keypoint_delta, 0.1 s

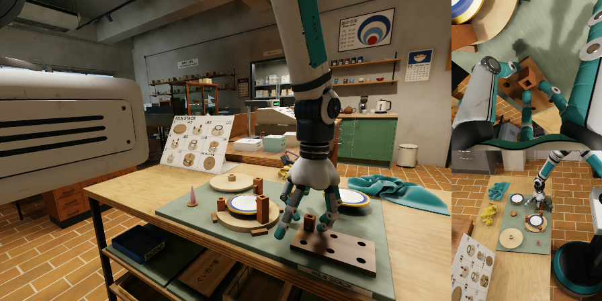R 185 268 437, 0 100 0, 84 0 -55, 45, tips 0 -30 146, 112 -36 129, 18 24 146, -18 25 146, -111 -36 131. Base. Camera 325, -1 22 98, 100 4 0

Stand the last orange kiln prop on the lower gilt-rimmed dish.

R500502500496501502503501497t500500500i500500501m500500500r500500500l498499498 B500500500
